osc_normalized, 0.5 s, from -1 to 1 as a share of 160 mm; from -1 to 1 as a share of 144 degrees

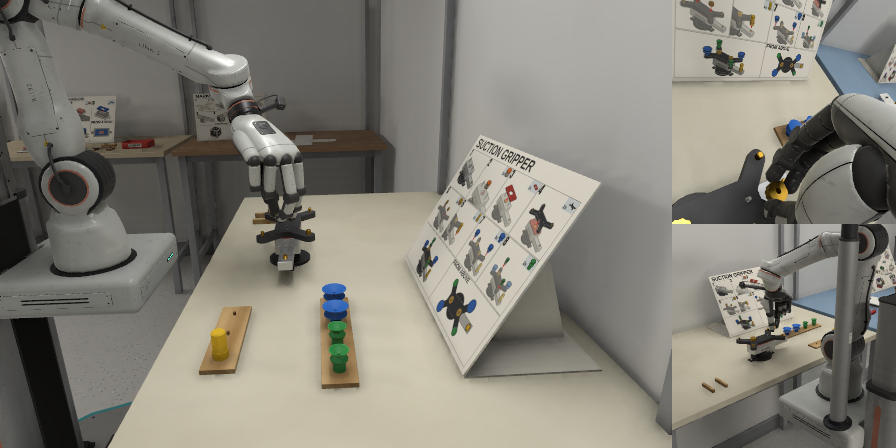R 476 -57 980, -1 -2 -100, 61 -79 1, 16, tips 20 47 176, 34 84 178, 8 84 177, -15 61 80, -31 60 72. Base. Camera 559 -977 1253, 3 95 -31, 100 -4 -2

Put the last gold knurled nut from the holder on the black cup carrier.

[0.030, 0.112, 0.013, -0.002, 0.000, 0.065, 0.99, 0.000, 0.000, 0.000, 0.000, 0.000, 0.000, 0.000, 0.000, 0.000, 0.000, 0.000, 0.000, 0.000, 0.000, 0.000, 0.000, 0.000, 0.000]
